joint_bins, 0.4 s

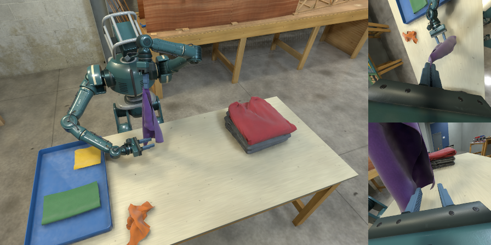R joints 68 34 -96 82 -7 48 -111, 451 29 934, -17 98 -11, 99 17 0, 40. L joints 131 26 -77 94 -70 101 -42, 398 53 1296, 40 -13 -91, -80 43 -41, 2. Torso joints 387. Base. Camera 1326 -28 1938, -68 20 -70, 29 96 0

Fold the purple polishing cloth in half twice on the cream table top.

124 111 130 120 125 119 129 93 128 128 128 128 128 128 128 0 128 128 128 128
